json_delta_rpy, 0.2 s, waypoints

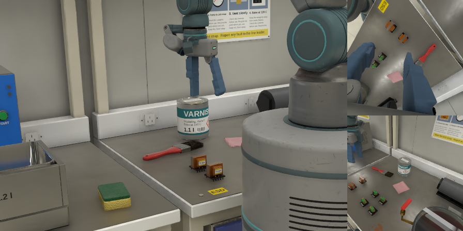R 278 349 224, -1 0 -100, 32 95 0, 68. Camera -1033 0 490, 93 29 -24, 29 -95 -4

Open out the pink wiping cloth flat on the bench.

{"arm": {"position": {"x": 51.9, "y": -18.5, "z": 2.7}, "rotation": {"roll": -0.2, "pitch": -0.9, "yaw": -8.5}, "grip": 0.70}}
